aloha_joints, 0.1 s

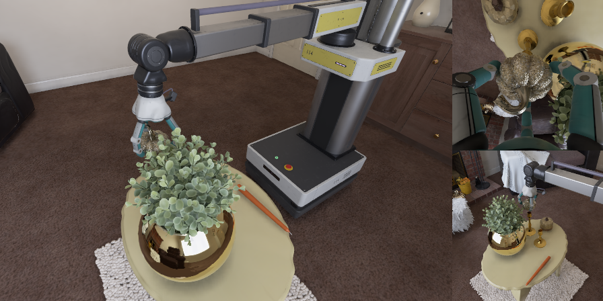R joints -7 210 230 2 -83 -83, 951 115 765, 11 4 -99, 0 100 4, 85, tips 0 -56 146, 43 22 147, -42 22 147. Torso joints 529. Camera 1105 666 1198, -46 -62 -64, -83 56 5
[-0.119, 0.210, 0.230, 0.028, -1.455, -1.453, 0.60, 0.000, -0.056, 0.146, 0.043, 0.022, 0.147, -0.042, 0.022, 0.147, 0.529]

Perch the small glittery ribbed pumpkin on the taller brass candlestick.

[-0.119, 0.210, 0.230, 0.028, -1.455, -1.453, 0.49, 0.000, -0.046, 0.146, 0.032, 0.014, 0.145, -0.033, 0.014, 0.145, 0.525]
